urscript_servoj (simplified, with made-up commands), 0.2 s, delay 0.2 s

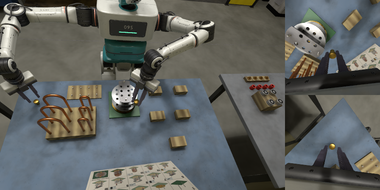R joints 114 81 -121 90 93 -82 -34, 410 -527 70, 0 0 -100, -66 75 0, 37. L joints 117 21 -109 92 108 -67 28, 520 33 196, 22 -17 -96, 61 79 0, 26. Torso joints 326. Base. Camera 898 -77 872, -52 18 -84, 11 98 15
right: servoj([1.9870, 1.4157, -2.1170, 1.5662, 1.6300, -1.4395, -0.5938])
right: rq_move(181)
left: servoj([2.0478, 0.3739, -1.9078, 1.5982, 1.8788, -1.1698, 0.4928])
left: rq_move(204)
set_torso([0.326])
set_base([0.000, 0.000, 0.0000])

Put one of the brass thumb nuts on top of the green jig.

right: servoj([1.9883, 1.4180, -2.1166, 1.5694, 1.6281, -1.4402, -0.5924])
left: servoj([2.0597, 0.2819, -1.8447, 1.6101, 1.9093, -1.1852, 0.4746])
left: rq_move(224)
set_base([0.000, 0.000, -0.0002])
